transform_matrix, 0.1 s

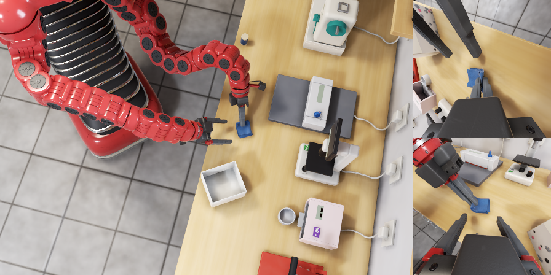R 654 286 46, 25 77 -59, 95 -31 0, 70. L 647 366 20, 51 -17 -84, -80 25 -54, 4. Camera 1081 -95 1657, -26 18 -95, 52 86 2
right matrix: 0.183 0.951 0.250 0.654 0.556 -0.310 0.771 0.286 0.811 -0.002 -0.586 0.046; gripper: 0.070
left matrix: -0.305 -0.804 0.510 0.647 -0.952 0.255 -0.168 0.366 0.005 -0.537 -0.844 0.020; gripper: 0.004

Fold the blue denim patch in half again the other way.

right matrix: 0.183 0.951 0.250 0.655 0.556 -0.310 0.771 0.285 0.811 -0.002 -0.585 0.046
left matrix: -0.305 -0.856 0.417 0.646 -0.952 0.275 -0.133 0.365 0.000 -0.438 -0.899 0.022; gripper: 0.000
